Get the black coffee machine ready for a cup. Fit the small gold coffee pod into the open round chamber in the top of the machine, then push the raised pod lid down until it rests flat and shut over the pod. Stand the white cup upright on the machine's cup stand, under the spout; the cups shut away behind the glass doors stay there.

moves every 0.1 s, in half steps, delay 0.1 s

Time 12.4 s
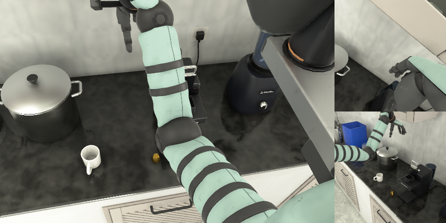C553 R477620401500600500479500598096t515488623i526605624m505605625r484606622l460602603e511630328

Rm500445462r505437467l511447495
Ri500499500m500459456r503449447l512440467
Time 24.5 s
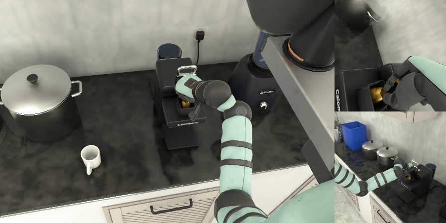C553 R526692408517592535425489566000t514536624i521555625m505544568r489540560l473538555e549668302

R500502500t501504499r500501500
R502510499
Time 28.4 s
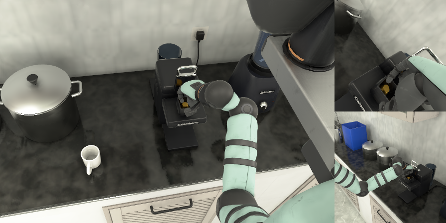C553 R527691398506599510455493589026t515518624i523575625m505544574r489540566l473538559e550668302

R504500494496508504500
hold
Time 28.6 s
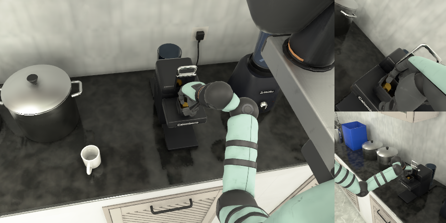C553 R527691397504600508460494592026t515518624i523575625m505544574r489540566l473538559e550668302

hold
hold
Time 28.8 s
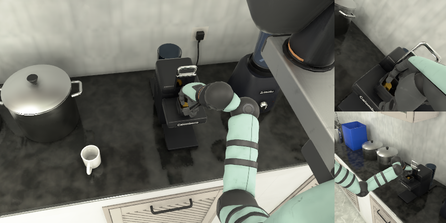C553 R527691397503600507460494592026t515518624i523575625m505544574r489540566l473538559e550668302

hold
R498512501
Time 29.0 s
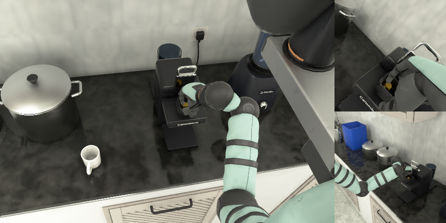C553 R527691397503600507460495592026t515518624i523575625m505544574r489540566l473538559e550667302

R499526503
R498526501
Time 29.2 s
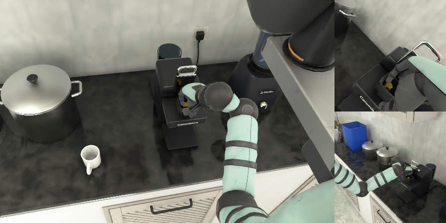C553 R527693397503600507460495592026t515518624i523575625m505544574r489540566l473538559e550668301

R498516501
R498512501
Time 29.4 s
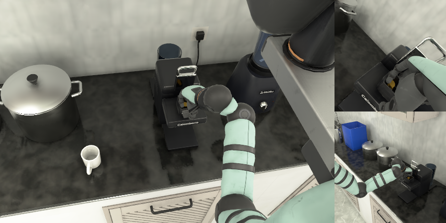C553 R527696397503600507460495592025t515518624i523574625m505544574r489540566l473538559e549669300

R499508498
R500504500
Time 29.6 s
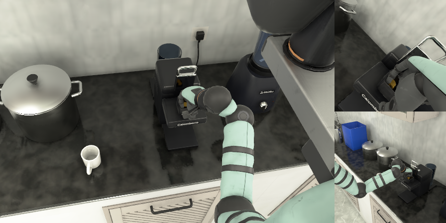C553 R527697397503600507460495592025t515518624i523574625m505544574r489540566l473538559e549670299

R502502504i500501501
R501500506
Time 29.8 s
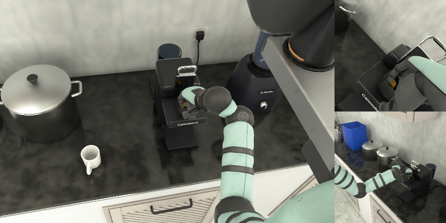C553 R527697398503600507460495592025t515518624i523574625m505544574r489540566l473538559e549670299

R501500506
hold
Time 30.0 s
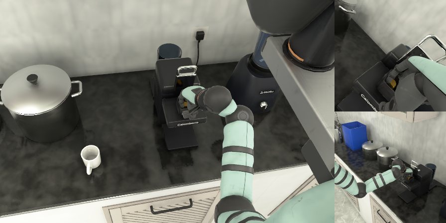C553 R527697398503600507460495592026t515518624i523575626m505544574r489540566l473538559e549670299

R502498499
R502494499
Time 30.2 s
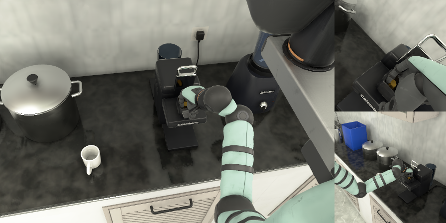C553 R527697398503600507460495592026t515518624i523575626m505544574r489540566l473538559e549670299

R499488498
R497482499
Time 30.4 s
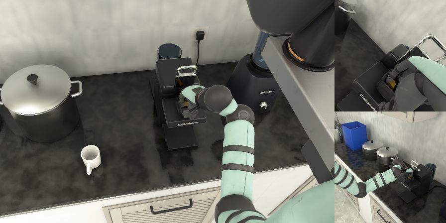C553 R528696398503600507460495592026t515518624i523575626m505544574r489540566l473538559e549670299

R500478500
R501486502
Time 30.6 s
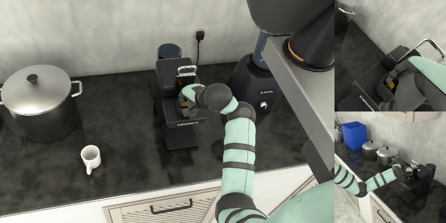C553 R527694398503600507460494592026t515518624i523575626m505544574r489540566l473538559e549669300

R501496502
hold
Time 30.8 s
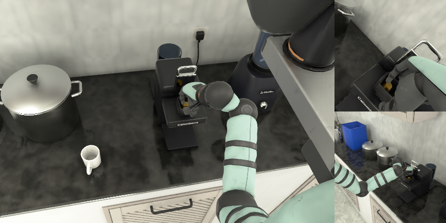C553 R527693398503600508460494592026t515518624i523575626m505544574r489540566l473538559e550668302

hold
R510506515
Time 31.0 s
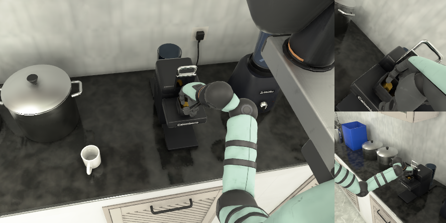C553 R527693398503600507460495592026t515518624i523575626m505544574r489540566l473538559e550668302

R519512529
R515512521
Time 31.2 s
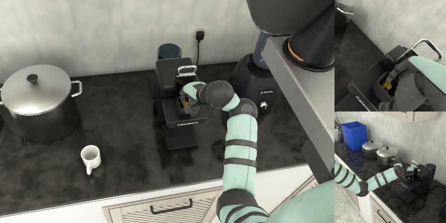C553 R529694400503600507460495592026t515518624i523575626m505544574r489540566l473538559e550667302

R505512506
R500514500
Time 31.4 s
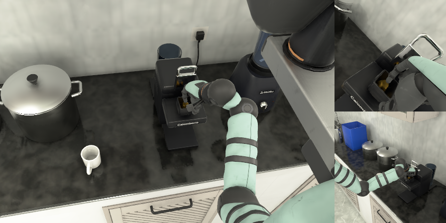C553 R530696402503600507460495592026t515518624i523575626m505544574r489540566l473538559e550667303

R500512500
hold
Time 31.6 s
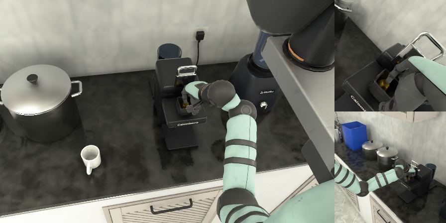C553 R530696403503600508460494592025t515518624i523573626m505544574r489540566l473538559e550667302

Ri500502500
R500502496
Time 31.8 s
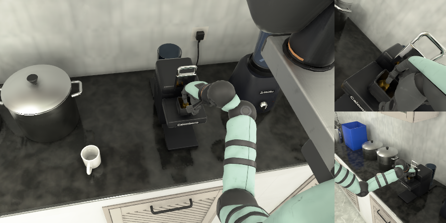C553 R530696403503600508460494591025t515518624i523573626m505544574r489540566l473538559e550668302

R500492496
R501474497i500501500
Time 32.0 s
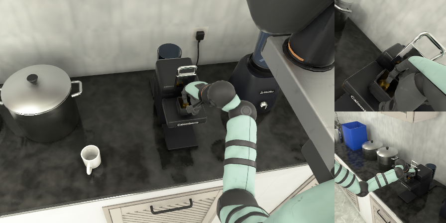C553 R530696402503600508460494592026t515518624i523575626m505544574r489540566l473538559e550668302

R501464497
R502476499
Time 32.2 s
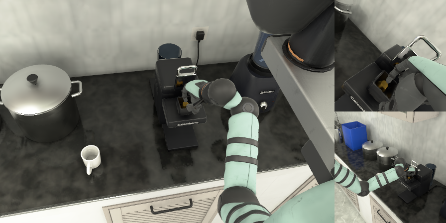C553 R530692402503600508460494592026t515518624i523575626m505544574r489540566l473538559e551667303

hold
R500498500
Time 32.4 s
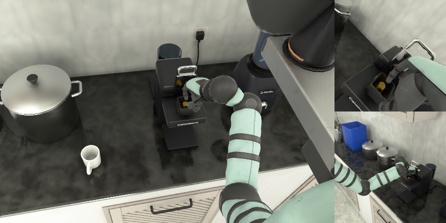C553 R530691402503600508460494592026t515518624i523575626m505544574r489540566l473538559e551665305

hold
hold
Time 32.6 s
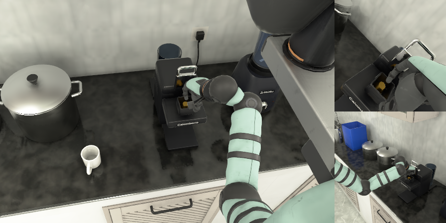C553 R530690402503600507460495592026t515518624i523575626m505544574r489540566l473538559e551665305

R493472499512504501500t500498500i500502500
R484442499524506504500t500496500i500503500
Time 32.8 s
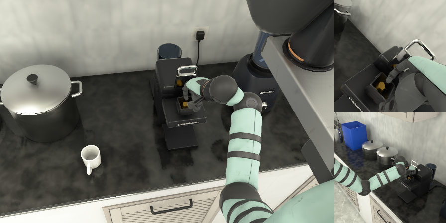C553 R530689402503600509461493592026t515518624i523575626m505544574r489540566l473538559e551665305

R479424499529506508500i500503500
R483410502532508511500
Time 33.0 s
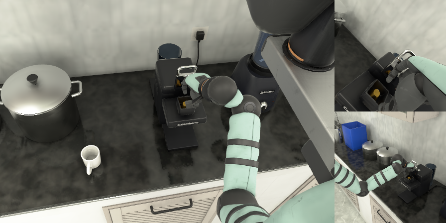C553 R528682402502598519463483591029t515516624i523577626m505544574r489540566l473538559e550667302

R488406508533512513500
R495412516528514515500
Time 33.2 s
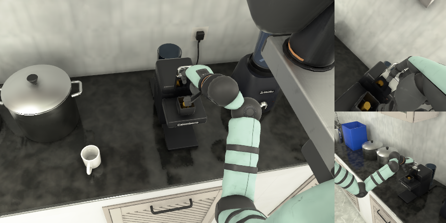C553 R526668404497594534469467589031t515515624i523578626m505544574r489540566l473538559e548670298

R506442535517514516500
R512474547505514515500
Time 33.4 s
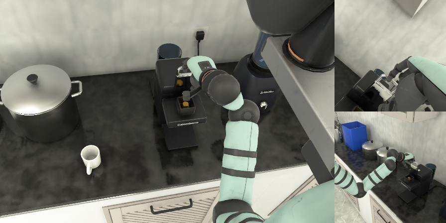C553 R526662406495592540475460588031t515515624i523578626m505544574r489540566l473538559e548670298

R507494532501508511500
hold
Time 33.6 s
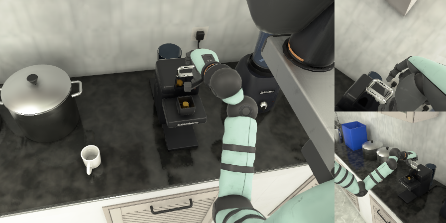C553 R527660411491591541481458589031t515515624i523578626m505544574r489540566l473538559e547669300

hold
R500500500
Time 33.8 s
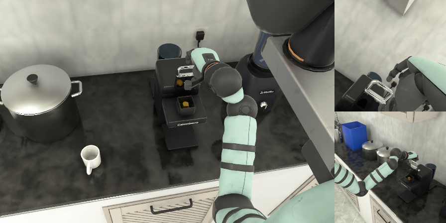C553 R527660411491591541481458589031t515514624i523578626m505544574r489540566l473538559e548669301

R500502504
R496514520
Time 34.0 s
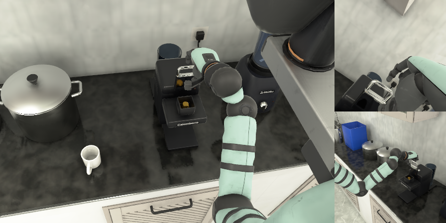C553 R527661412491591541481458589031t515514624i523578626m505544574r489540566l473538559e547669301

R492526529502500499500
R500534500507500501500
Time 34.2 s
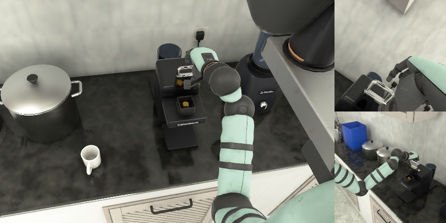C553 R526662414491591541481458589031t515514624i523578626m505544574r489540566l473538559e547668301

R510538462513500503500
R514538435520502504500
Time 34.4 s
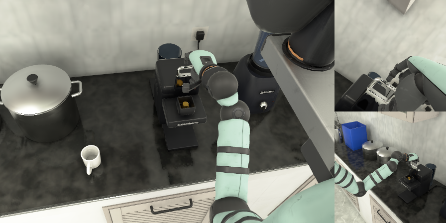C553 R527666413490589544481455587032t515514624i523579626m505544574r489540566l473538559e546670299

R515536428525500505500
R516544429525500505500
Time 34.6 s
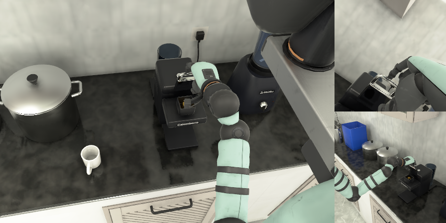C553 R528670406489585552482447583032t515514624i523579626m505544574r489540566l473538559e546676288

R515548437525500505500i500499500
R510554444525500505500
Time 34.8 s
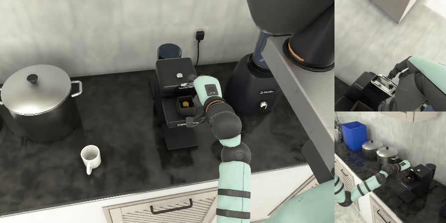C553 R530676397487578561484437576032t515514624i523579626m505544574r489540566l473538559e545682269

R511560454525500505500
R509564464523500506500i500498500
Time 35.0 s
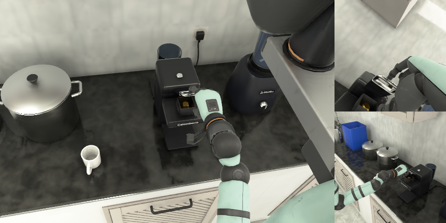C553 R531681393486573567485432572032t515514624i523579626m505544574r489540566l473538559e545683264

R506562472522500505500
R504560480520500504500
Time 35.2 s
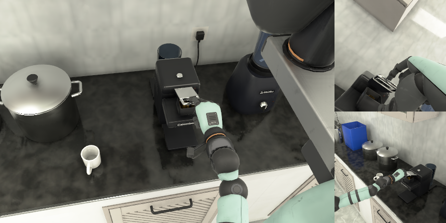C553 R532687390484567573486426565032t515514624i523579626m505544574r489540566l473538559e544684256

R503554487515500504500
R501544493511500504500
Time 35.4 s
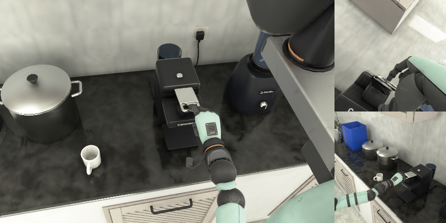C553 R532695388483560578487420559032t515514624i523579626m505544574r489540566l473538559e544684251

R500532496507500501500
R500516500
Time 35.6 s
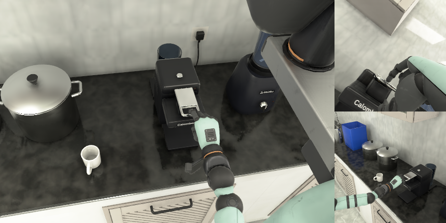C553 R532698387483557580488418556032t515514624i523580626m505544574r489540566l473538559e544684251

R500508500500500500500
hold
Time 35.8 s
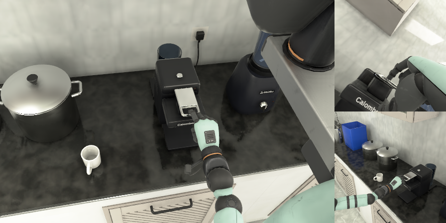C553 R532699388483557580488418556033t515514624i524581626m505544574r489540566l473538559e544684251

hold
R494480487496502506500i500495499
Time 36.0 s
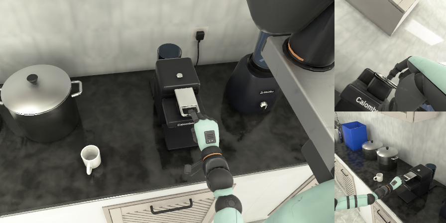C553 R532699388483557580488418556033t515514624i524581626m505544574r489540566l473538559e544684251

R486458476496506513500
R472456480494508523500
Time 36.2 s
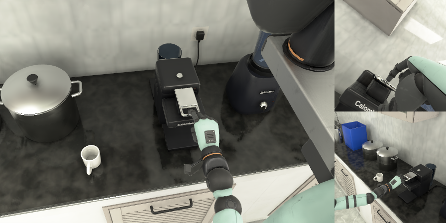C553 R531696386482557580492418557031t515514624i523578625m505544574r489540566l473538559e543684249

R461462493494510532500i500501500
R454470498493510535500
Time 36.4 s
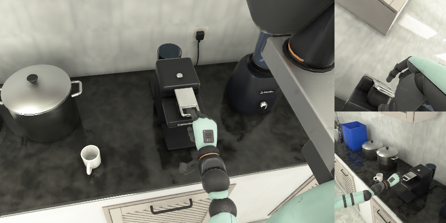C553 R528691384479557579502419559031t515514624i523577625m505544574r489540566l473538559e543684246

R449478496492508533500
R441484498492506533500
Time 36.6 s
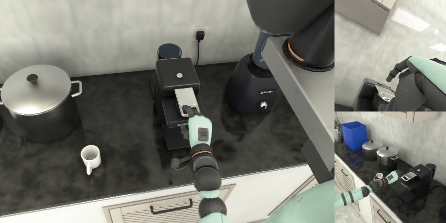C553 R522688384474557578515422561031t515514624i523578625m505544574r489540566l473538559e544684245

R433492500490506534500
R427500501487504533500
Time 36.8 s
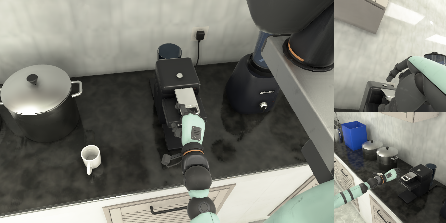C553 R515687383468555577526427563031t515514624i523578625m505544574r489540566l473538559e544684246

R418508501486502534500
R409516501485502532500
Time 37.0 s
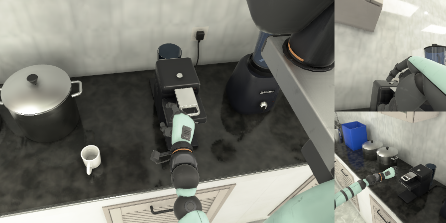C553 R506687383462555575536435566031t515514624i523578625m505544574r489540566l473538559e543684248

R403522499482504531500
R403526494479506530500
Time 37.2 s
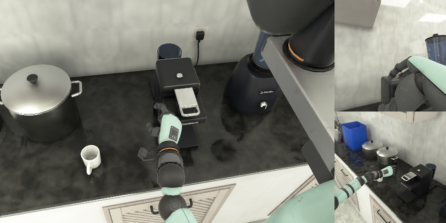C553 R495689383456554572545444570031t515514624i523578625m505544574r489540566l473538559e541684252

R407530488481508529500
R411536479480510528500
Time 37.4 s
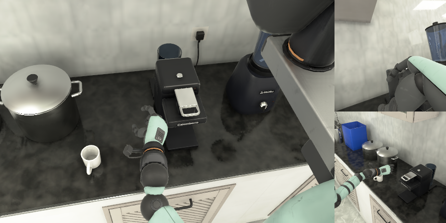C553 R484692382451553569553455572031t515514624i523578625m505544574r489540566l473538559e537684257

R416540470478510527500
R420544461477512525500
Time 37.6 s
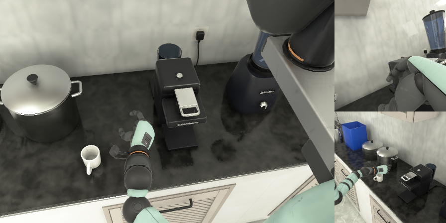C553 R474696380448553567560467573031t515514624i523578625m505544574r489540566l473538559e532683260

R426548454478516522500
R429550446477520521500
